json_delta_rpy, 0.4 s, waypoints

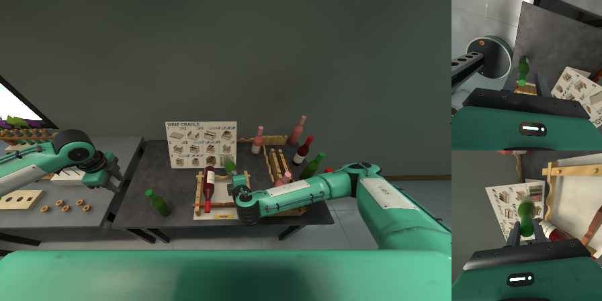R 476 -37 247, 84 14 -52, -51 -9 -86, 26. L 400 399 323, 0 0 -100, 99 10 0, 37. Base. Head 0 49. Camera 133 2 826, 65 0 -76, 0 -100 0

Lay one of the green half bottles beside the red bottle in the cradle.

{"right": {"position": {"x": -63.9, "y": 35.9, "z": -26.6}, "rotation": {"roll": 4.2, "pitch": -22.0, "yaw": -6.3}, "grip": 0.00}, "left": {"position": {"x": -0.2, "y": 0.0, "z": -0.2}}, "base": {"forward": -0.1, "left": -0.1, "turn_left": 0.0}, "head": {"pan": 0.1, "tilt": 0.1}}
